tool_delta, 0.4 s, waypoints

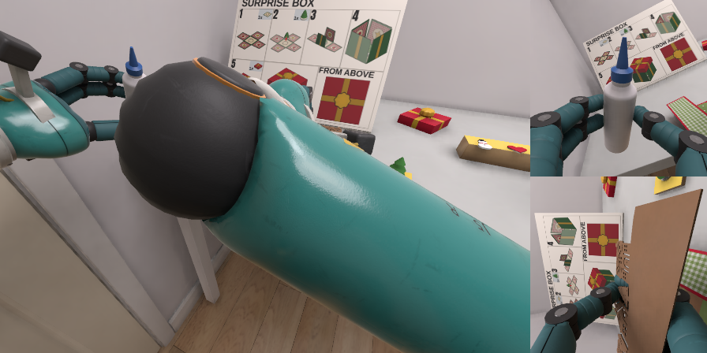R 57 138 296, 37 36 86, -8 93 -35, 0, tips 0 -4 145, 12 4 146, -12 4 146. L -178 103 310, 42 9 90, 78 47 -41, 25, tips 0 22 145, 12 -20 147, -12 -21 146. Base. Head 0 38. Camera 253, 0 62 79, 100 0 0

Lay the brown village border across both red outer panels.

R464520498500500500501t500503499i500496498m500499499 L497493500500500484485t500494498i500506498m500503499 B500500500
